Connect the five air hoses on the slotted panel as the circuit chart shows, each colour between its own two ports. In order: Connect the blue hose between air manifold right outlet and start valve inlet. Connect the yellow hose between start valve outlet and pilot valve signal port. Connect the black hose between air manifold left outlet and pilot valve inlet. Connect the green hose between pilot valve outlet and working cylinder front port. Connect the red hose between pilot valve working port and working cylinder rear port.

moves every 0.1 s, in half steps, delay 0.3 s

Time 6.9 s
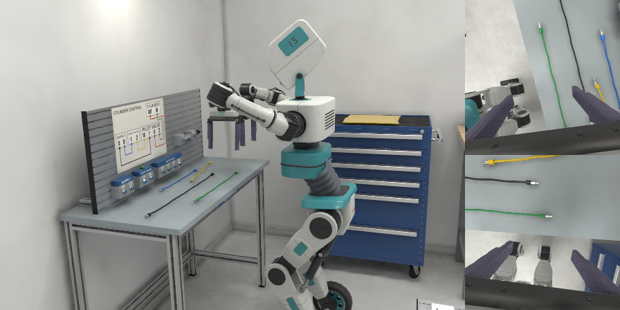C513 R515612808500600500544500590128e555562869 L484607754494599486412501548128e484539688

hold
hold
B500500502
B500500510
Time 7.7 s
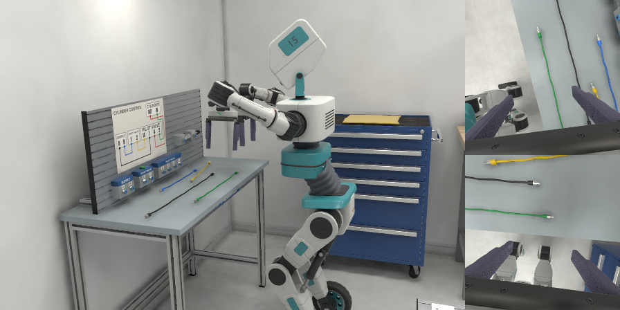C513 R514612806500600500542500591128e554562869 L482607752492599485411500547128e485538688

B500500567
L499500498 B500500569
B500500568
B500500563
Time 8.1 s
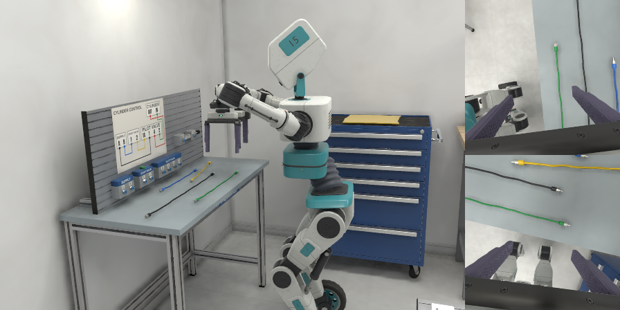C513 R506612793500600500526500596128e536562862 L483607733495599484405500531128e496538672

B500500554
B500500541
B500500527
L499500503 B500500513
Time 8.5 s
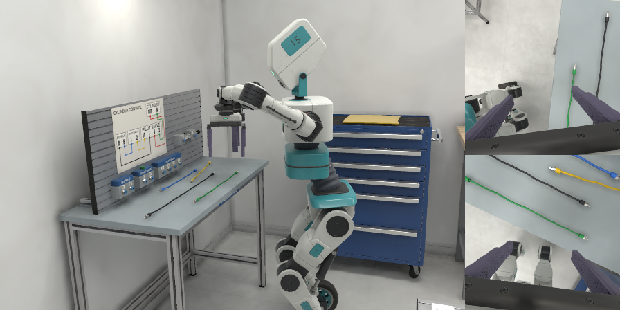C513 R499612777500600500509500600128e514562848 L488607714498599483401500513128e514538654

R501500502 B507500503
L499500503 B520500499
B535500500
B547500501
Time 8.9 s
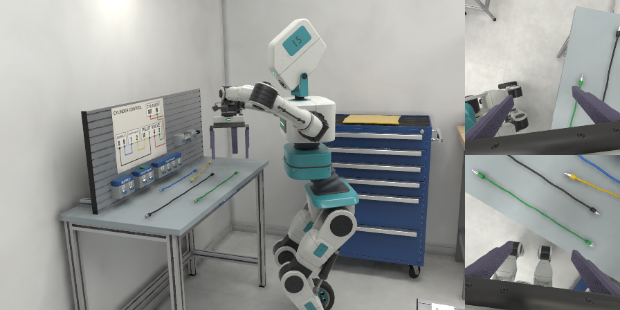C513 R497612768500600500499500600128e506562841 L492607705499599483400500504128e524538648

B552500501
B550500501
B543500501
B530500501
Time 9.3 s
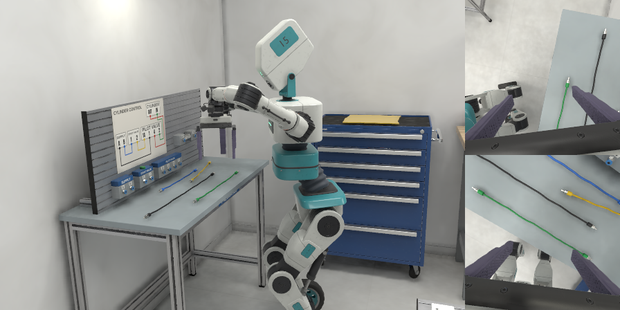C513 R481612768500600500499500600128e492562841 L475607705499599483400500504128e510538648

B513500500
B501500493
B498500478
R499500503 B499500461
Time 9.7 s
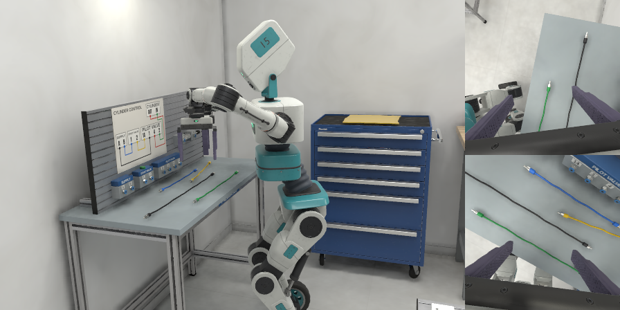C513 R463612768500600500499500600128e473562841 L458607705500599483400501504128e491538648

B500500447
L499500503 B501500439
R503498501 B501500437
B501500441
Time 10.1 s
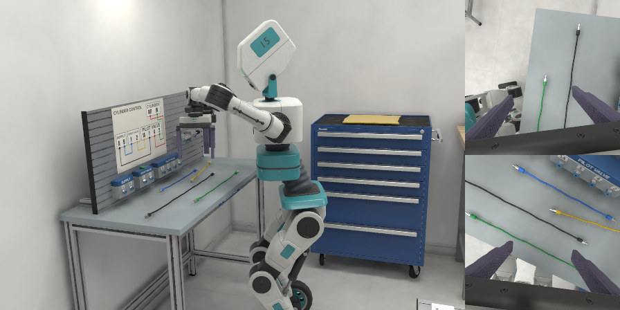C513 R466612776500600500508500600128e478562846 L455607713498599483401500512128e484538652

R500500500 B500500451
B500500465
B500500481
R499500498
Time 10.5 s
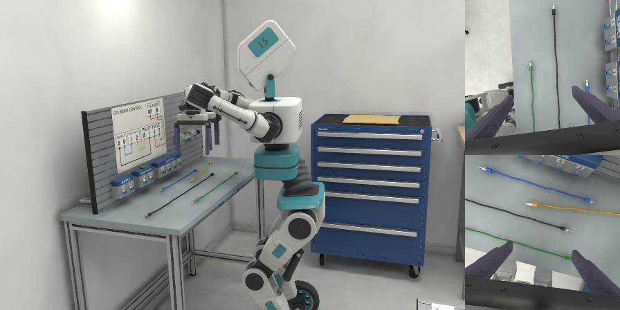C513 R472612792500600500526500597128e498562859 L450607733495599484405500531128e467538668

L501500497
R499500498 L501500497
hold
hold
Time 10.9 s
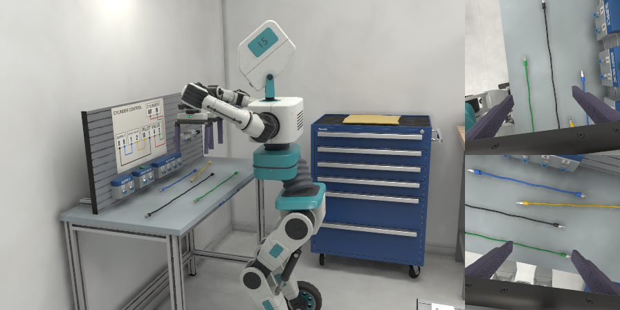C513 R475612797500600500531500595128e506562863 L449607738494598484406500535128e461538675

R494502506498508501495e508488507 L492504502500500500496
R486506512499518503486e516478512 L485508506500500500488
R481512520498528504500e519488517 L479516507
R477518524496532505490 L473522509500500500490
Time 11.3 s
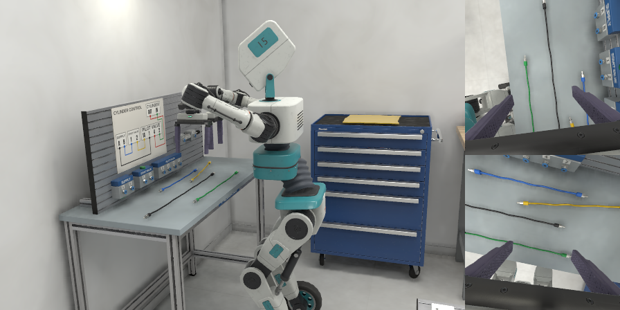C513 R474612796500600500531500595128e505562863 L449607738494599484406500535128e461538674

R475520525498534505500 L471524510
R478522526498536505491 L471524510500500500492
R478522526498536505500 L474526508
R479522528499536507491 L474528508501500502492
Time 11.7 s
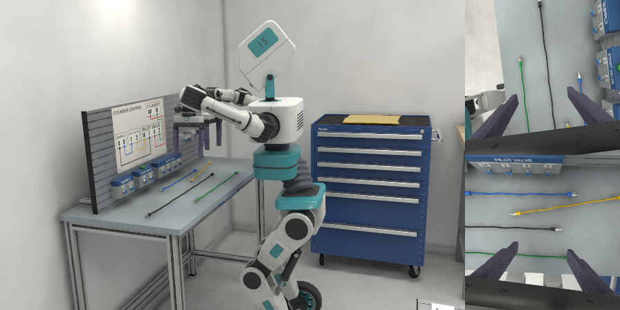C513 R470615801497600498551503586106e509560866 L444611740494599484406500535108e460540676

R481522527499536507500 L473528506
R484522528499534507491 L476528507500500500492
R482524529501534506500 L476528507
R482524529501536506492 L476528507501500502493
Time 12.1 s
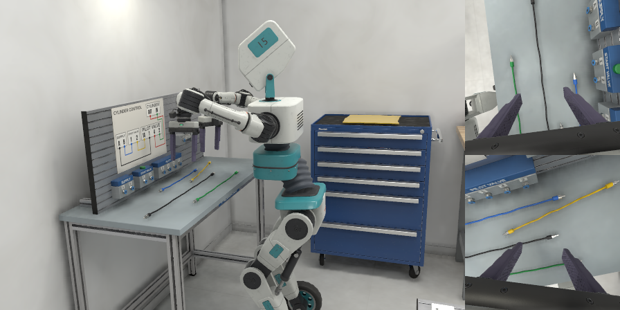C513 R465620807492600500573506568088e512563869 L438617742494599484406500535092e457543679

R483522526501536506500 L476528507
R484522528501534506491 L476528507500502500492
R482522529501534506500 L474528508
R482524529503536505491 L474528508500500500492
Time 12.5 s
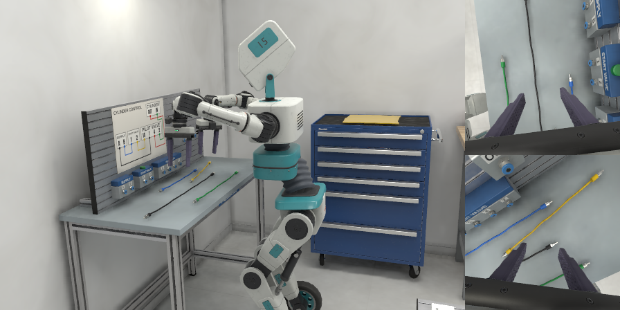C513 R462625813488599502587510549071e514565872 L433623743494599484406500535077e455547681

R482522529503536505500 L476528507
R481522527503534505491 L476528507501500502492
R482524529503534505500 L476530507
R481524527503536505492e495502496 L474530508500500500492e494510517
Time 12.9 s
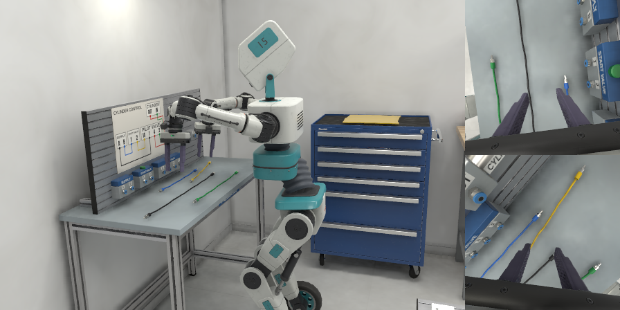C513 R458630820485598508597513521053e515567873 L427630745495599484406501535061e453550685

R481524527503536505500 L473530506
R478526526505534504491 L471530510501500502492
R473530529505534504500 L466532510
R469532527505534504496 L463534512501500502497
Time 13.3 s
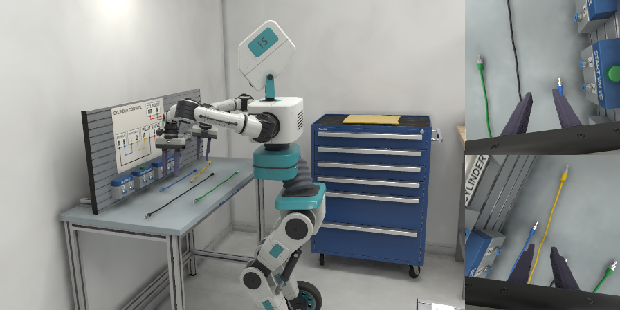C513 R454636826484598515598517494036e514569873 L422636747495599484407501535045e451554688

R471528521504528502500 L469530511
R479522516504518502500 L477522508
R489510509501510502500 L487510505
hold
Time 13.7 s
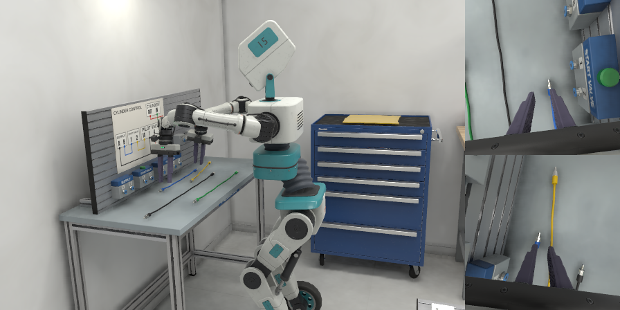C513 R448642832487597522593520469023e511571870 L415643749494599484406500535034e450558693

hold
L500500500
R498502501 L500502500
R496516500501498502500 L500516500498502501500
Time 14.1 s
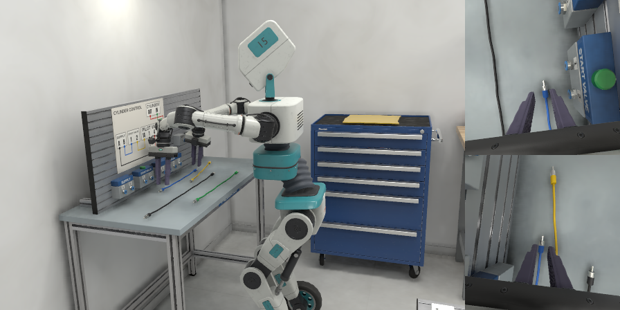C513 R446644834488597523591520463023e509573869 L412645750494599484406500535034e449561696

R494532501 L499528498498504501500
R492536502 L499528498
R494528501501498497500 L500518500
R503516498499498494500 L500510500
R513508495497500490500 L500508500
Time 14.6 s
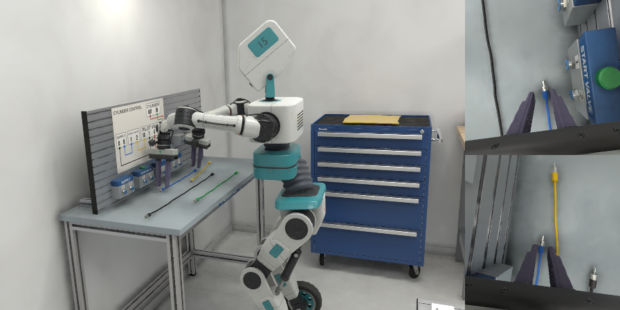C513 R445648834487596524591521464023e509574868 L412649750493598484407500537034e449562696

R519504494494500485500 L500506500
R523504492492500482500 L500506500
R526504492494500481500 L500506500
R525504491495500482500 L500504500
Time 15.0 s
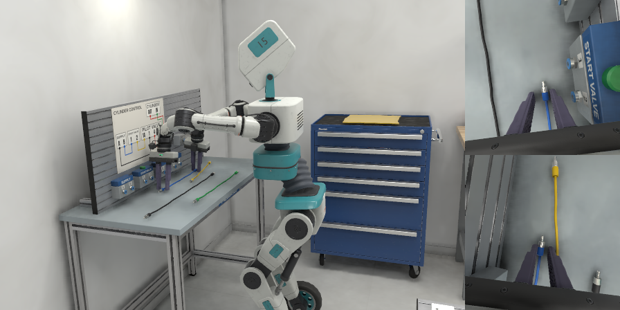C513 R445652834491597522592517464023e508576867 L412652750493598484407500537034e449564696

R515504494496500489500 L500502500
R506502499
hold
R502502499500500500477 L500500500500500500466
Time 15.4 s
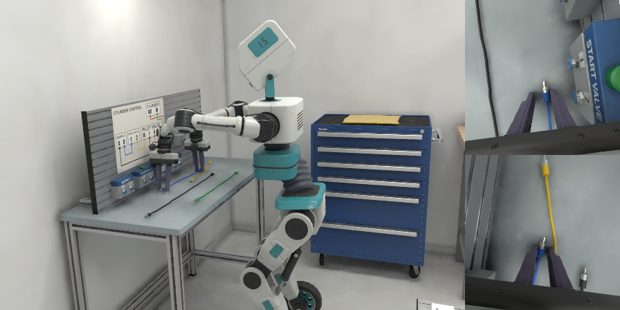C513 R450653832503598518593504464023e507577866 L412653750493598484407500537034e448564696

hold
hold
hold
hold
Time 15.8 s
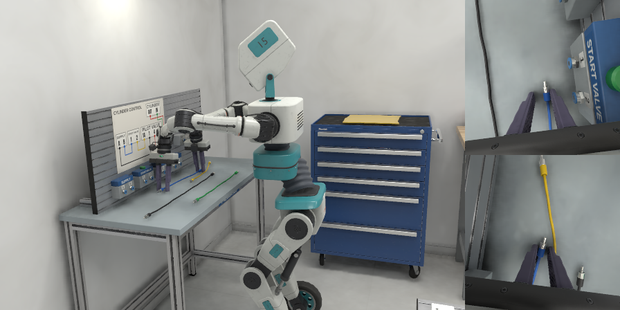C513 R451653832506598516593500464023e506577866 L412653750493598484407500537034e448564696

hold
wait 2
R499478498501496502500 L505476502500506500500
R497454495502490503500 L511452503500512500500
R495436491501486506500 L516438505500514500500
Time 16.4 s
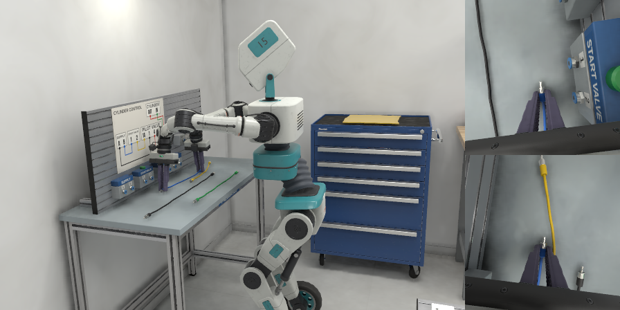C513 R451653831506598516593500464013e506577866 L412653750493598484407500537013e448564696

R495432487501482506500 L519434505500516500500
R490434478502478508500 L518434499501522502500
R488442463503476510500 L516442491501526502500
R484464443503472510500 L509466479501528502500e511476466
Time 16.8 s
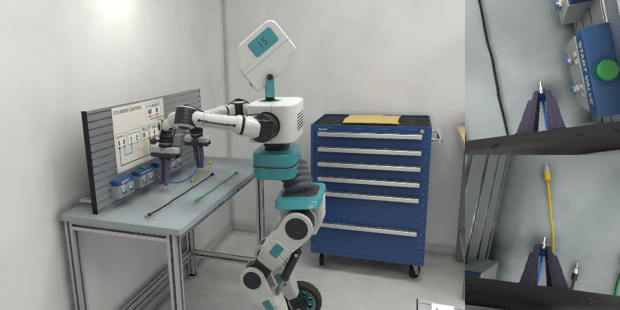C513 R451645830502598517595503470014e507573866 L414644750491598484410499544013e449560694

R479488427501468511500 L500490468500532500500
R476502417501466513500 L495502464501534502500
R478504416501466513500 L494504462501534502500
R478504416498466513500 L494502462501532502500
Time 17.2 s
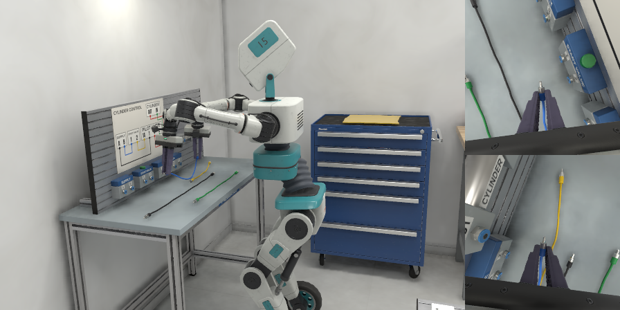C513 R448632822492598519599510489013e505567864 L417632748487598487420497560013e452553687

R473504416496468514500e478498464 L493502463501532502500
R472502417496468514500 L491502464501534502500
R472500417495466512500 L491502464502534503500
R472500417495466512500 L489500465502532503500
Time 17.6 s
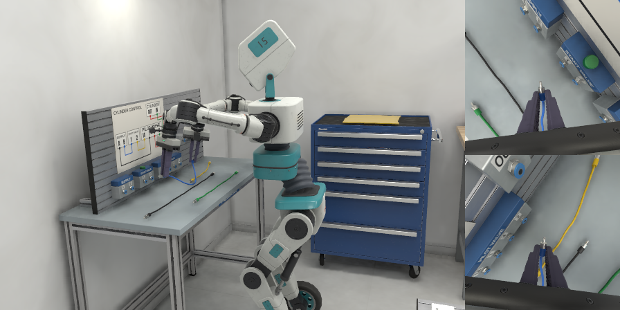C513 R442633804478596516597519515013e499568856 L416633740483598492438495579013e454554676

R472502417495468512500 L487500466503532501500
R470500418493468513500 L487500466503534501500
R468500419493466511500 L486502464503534501500
R470500418491466512500 L486500464501534502500e522508462
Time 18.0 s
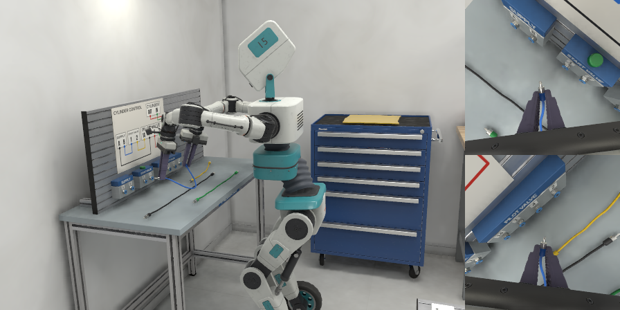C513 R436633786467594506588529538013e494568847 L414633732479598499461493592013e457556665

R470500418491466512500 L486500464501534502500e523506464
R470502418490466510500 L486502467503534501500e521512468
R468504419490468510500 L485506465503532501500e520514470
R468508419490468510500 L486510467503534501500
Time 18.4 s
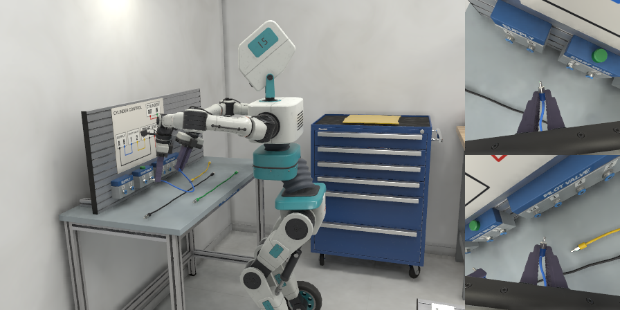C513 R428633767458591492573538557013e490571840 L411633724479598506486491599013e462559656

R468510419489466509500 L486510467503534501500
R467514422488468507500 L481514467503532501500
R463516431490470506500 L477518472503530501500
R456516458491478505500 L468518488503524501500
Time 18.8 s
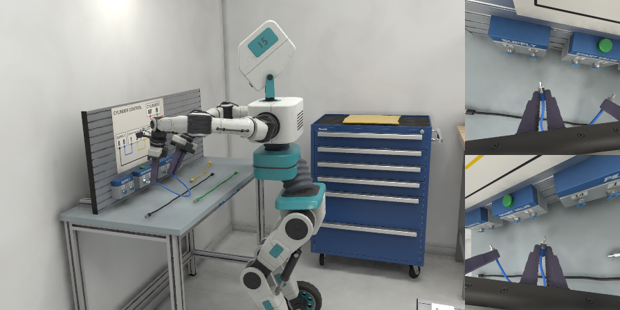C513 R421635749456586476553547571013e487575832 L407635717481597513512489599013e466562649

R452514488493486504500 L458514503500514500500
R454510508 L457510513500508500500
R463508512498498501500 L464508514
R479504507 L479504507
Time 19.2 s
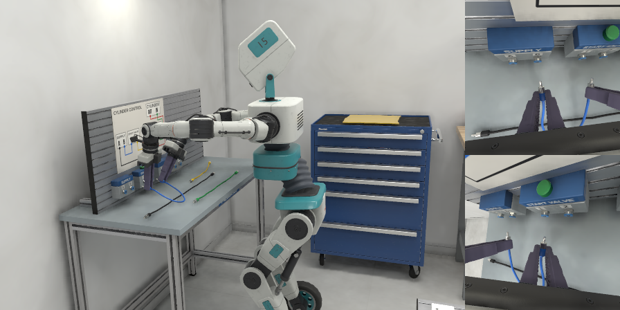C513 R412638735460582460535554577013e486582822 L402638711485597520534486593013e467565647

hold
hold
hold
hold
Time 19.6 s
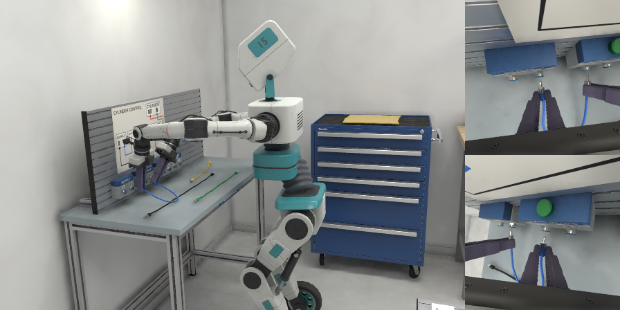C513 R404640737460581457531556577013e485584818 L394640714486597520537486592013e462566653

hold
R500498500498496497500 L500500500498502497500
R500498500496492489500 L501500502496502489500
R502500499495488482500 L502502503493502483500
R502500499495488482500 L501502502493502483500
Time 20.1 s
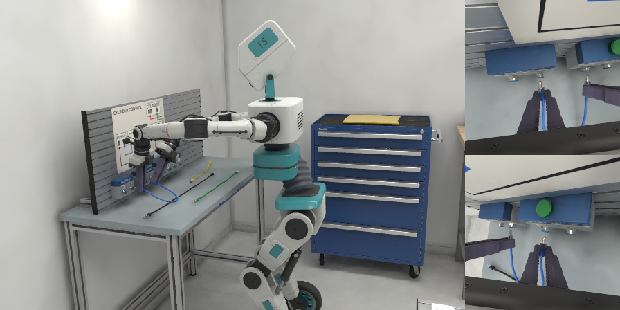C513 R404640737460581457531556577013e485584818 L394640714486597520537486592013e462566653

R499498498496490489500 L501500502495502487500
R494498501497496495500 L497500502
R490498503 L492500502
R489500504 L492500502
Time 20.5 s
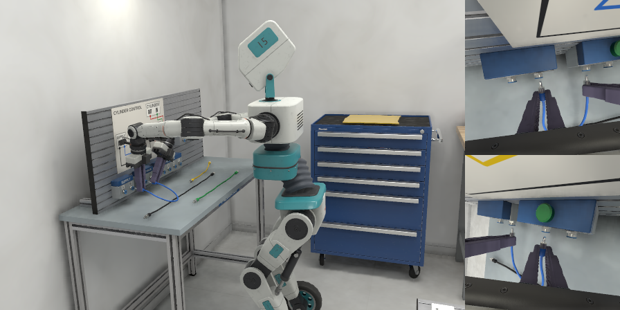C513 R404640737473583451531555577013e485584812 L394640714496599516537486592013e458566660

R492500502 L490500503
L491500505
R497500502
hold
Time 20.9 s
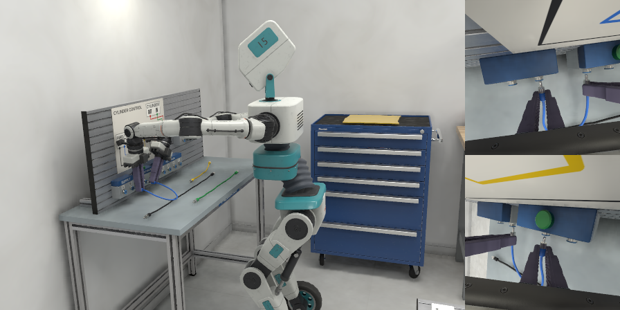C513 R403639738476583450531556577013e485584808 L394640714499599515537486592013e456566663

hold
hold
R503502498 L497500502
R508502498 L501500502502500503500
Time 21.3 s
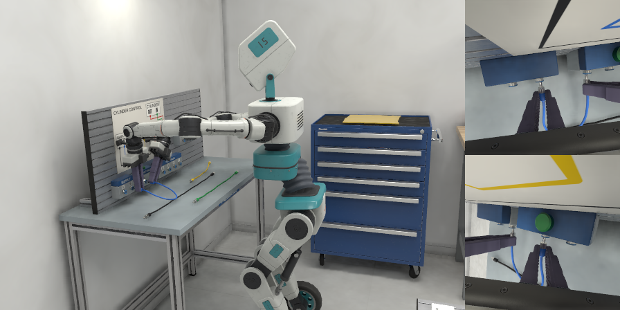C513 R402639738475583450531556577013e485584807 L393640715500599515537487592013e456566664

R508500498 L503500501
R506500499 L503500498503500501500
L503500498
hold
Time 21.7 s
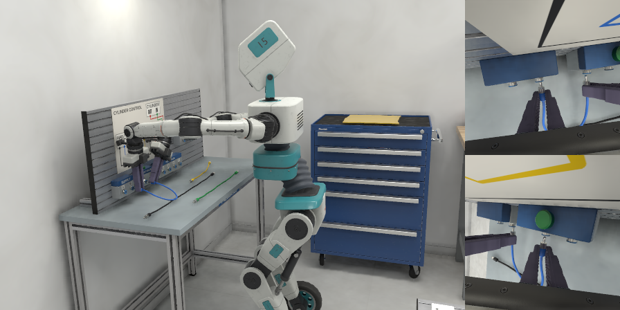C513 R403639738475583450531556577013e485584808 L393640715499599515537487592013e456566663

hold
hold
hold
hold
R498498501 L499498498498500497500
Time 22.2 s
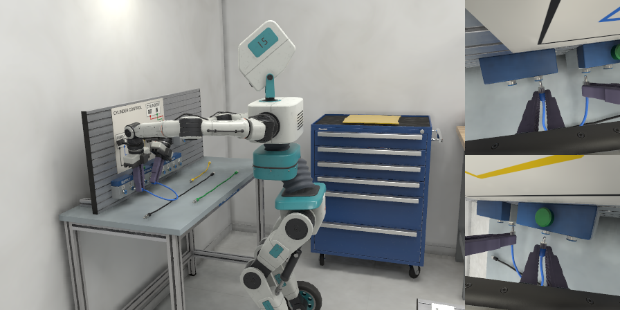C513 R404640737475583450531556577013e485584809 L394640715499599516538486592013e457566662

R498498504499500503500 L497496499496500493500
R498498504 L497496502499502494500
R495500503501502502500 L496498505
R492500502 L492500502500500500500
R490500503 L490500503
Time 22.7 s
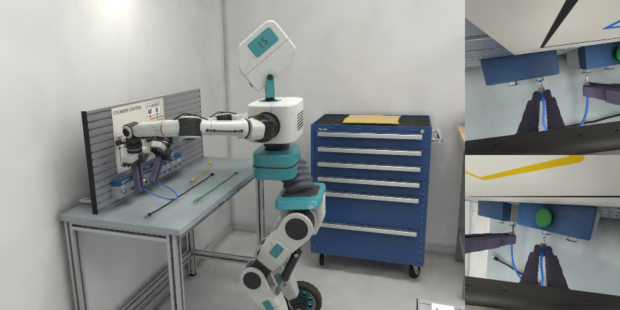C513 R403639738474583450531556577013e485584810 L393639715502599515537486592013e456566664

R490500506 L488500507
R490500503 L486502508
L484502509
L486502508
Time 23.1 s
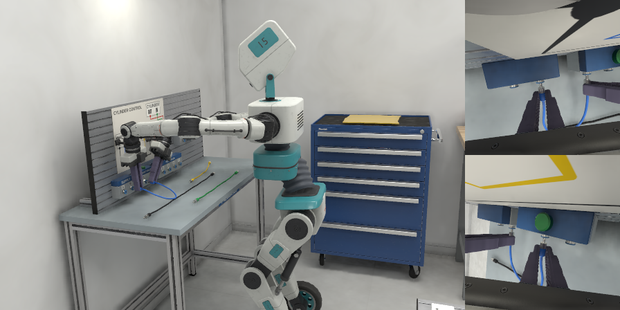C513 R402639739474583450531556577013e485584809 L392639715503599514537486592013e455566667

hold
L489502509
hold
hold
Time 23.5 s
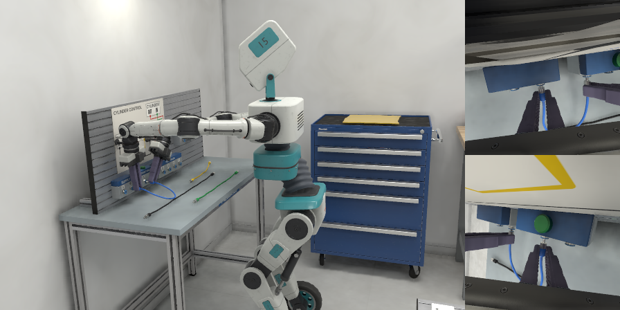C513 R402639739474583450531556577013e485584807 L391639715504599514537486592013e453566669

R498500501 L498502504e502490495
R505500497 L507502501502500503500e510490481
R510500497 L514500497
R510500497 L516500496
R506500499 L512498498
R503500498 L503500498
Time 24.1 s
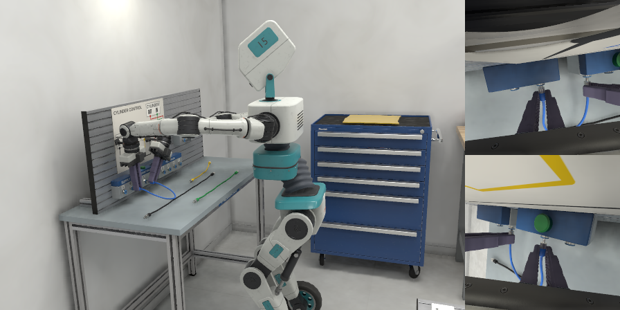C513 R402639739474583450531556577013e485584809 L391639715502599514537486592013e454565667

hold
R500500500 L500500500
hold
R497500502 L501500502499500498500
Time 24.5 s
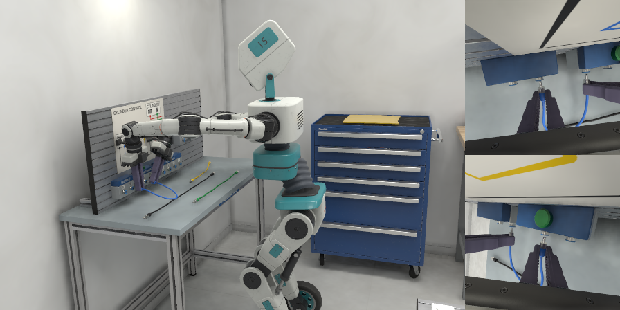C513 R403639738474583450531556577013e485584811 L393639714502599515538486592013e455565665

R495500503
R495500503 L501500502497500499500
R494500501 L498500501
R492500502 L495500503500500500500
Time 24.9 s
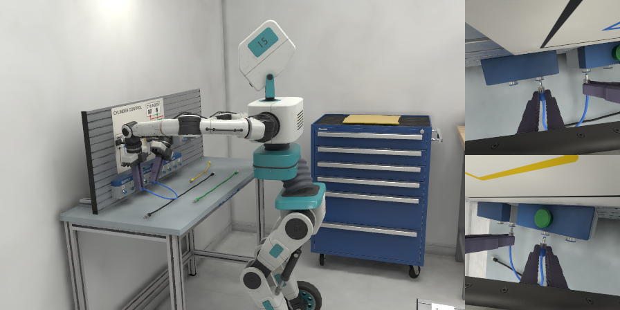C513 R403639738474583450531556577013e485584811 L393639714503599515537486592013e455565665

R492500502 L492500502
R491500505 L490500503
R491502505 L490502503
R490502503 L488502507
